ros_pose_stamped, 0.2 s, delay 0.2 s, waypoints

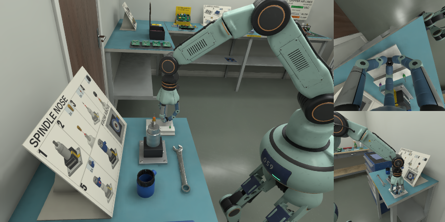R 429 -305 33, 1 0 -100, -23 97 0, 13, tips 0 -15 146, 13 7 147, -12 7 146. Camera 735 379 553, -34 -77 -54, -93 37 7
pose: {position: {x: 0.4285, y: -0.3054, z: 0.0331}, orientation: {x: -0.114, y: 0.993, z: 0.001, w: 0.005}}
gripper: {position: 0.0133}
thumb: {thumb_x: 0.0000, thumb_y: -0.0145, thumb_z: 0.1462}
index: {index_x: 0.0134, index_y: 0.0075, index_z: 0.1465}
middle: {middle_x: -0.0122, middle_y: 0.0070, middle_z: 0.1464}

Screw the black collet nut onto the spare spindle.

pose: {position: {x: 0.4366, y: -0.2944, z: 0.1014}, orientation: {x: -0.165, y: 0.986, z: 0.002, w: 0.004}}
gripper: {position: 0.0000}
thumb: {thumb_x: 0.0000, thumb_y: -0.0107, thumb_z: 0.1446}
index: {index_x: 0.0082, index_y: 0.0049, index_z: 0.1441}
middle: {middle_x: -0.0068, middle_y: 0.0040, middle_z: 0.1439}
